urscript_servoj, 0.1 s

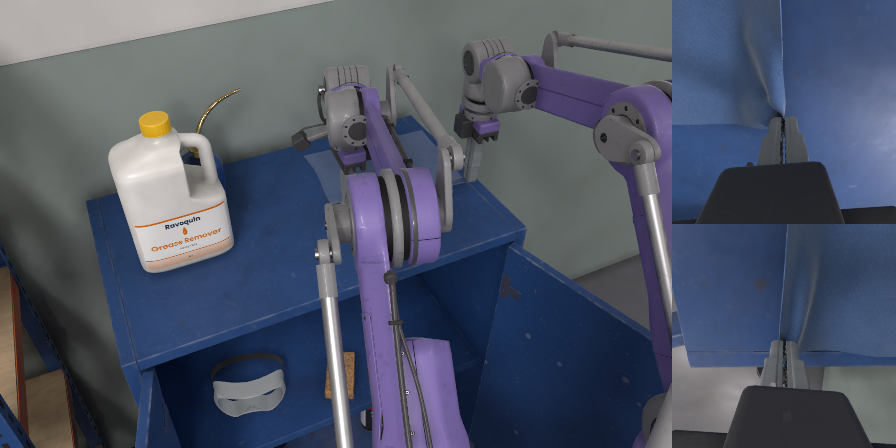R joints 9 37 105 1 85 -94, 607 -274 957, 2 0 -100, 100 -9 2, 2. L joints -18 46 98 -2 84 -77, 630 -25 956, 3 0 -100, -100 9 -3, 2. Torso joints 331. Camera -190 335 1680, 70 -29 -65, -40 -92 -3
servoj([0.1600, 0.6484, 1.8255, 0.0165, 1.4753, -1.6463]) # right
rq_move(250) # right
servoj([-0.3108, 0.7978, 1.7163, -0.0309, 1.4728, -1.3519]) # left
rq_move(248) # left
set_torso([0.331])

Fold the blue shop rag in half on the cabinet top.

servoj([0.1586, 0.6571, 1.8071, 0.0162, 1.4733, -1.6450]) # right
rq_move(252) # right
servoj([-0.3086, 0.8122, 1.6919, -0.0300, 1.4740, -1.3541]) # left
rq_move(250) # left
set_torso([0.330])
